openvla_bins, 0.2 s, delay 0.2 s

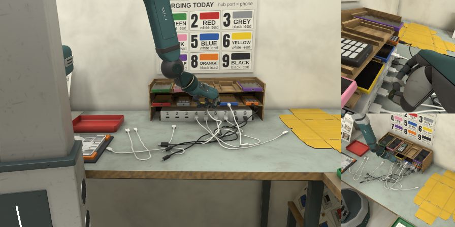R 140 -18 1068, 10 68 72, 99 2 -15, 0, tips 18 35 106, 19 55 108, 7 44 63. Base. Camera 1178, -3 -96 -29

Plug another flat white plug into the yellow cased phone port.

128 128 128 128 128 128 0 128 128 128 128 128 128 128 128 128 128 128 128
